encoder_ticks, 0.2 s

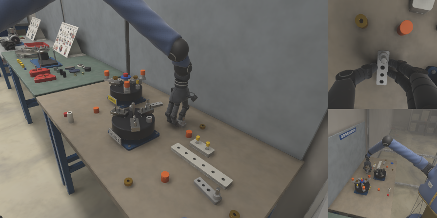R joints 124 18 131 89 38 33 1, 685 -772 25, 1 0 -100, -93 37 -1, 25, tips 0 -24 176, 15 24 178, -15 24 178. Torso joints 573. Base. Camera -134 -968 540, 83 27 -48, 34 -94 5
3463,2249,3536,3062,2480,2418,2064,25,0,-24,176,15,24,178,-15,24,178,573,0,0,2048

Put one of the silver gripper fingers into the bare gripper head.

3489,2233,3516,3074,2495,2438,2023,10,0,-11,172,15,14,175,-15,13,175,573,0,0,2048
